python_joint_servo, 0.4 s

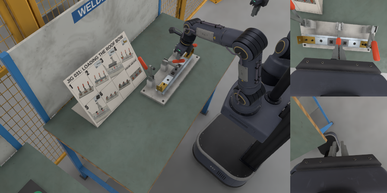R joints 46 4 31 103 -23 70 5, 369 -372 162, 0 0 -100, -22 -98 0, 13. L joints -9 10 -5 104 -26 57 26, 452 255 162, 21 4 -98, 20 -98 0, 2. Torso joints 480. Base. Camera -81 1026 1085, 42 -41 -81, -70 -72 0
right.servo_j([0.805, 0.070, 0.549, 1.791, -0.397, 1.221, 0.083])
right.gripper.move(0.013)
left.servo_j([-0.161, 0.183, -0.093, 1.817, -0.462, 0.997, 0.461])
left.gripper.move(0.002)
torso.move(0.480)
base.move(0.000, 0.000, 0.000)

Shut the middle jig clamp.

left.servo_j([-0.160, 0.184, -0.091, 1.795, -0.455, 1.018, 0.451])
left.gripper.move(0.006)
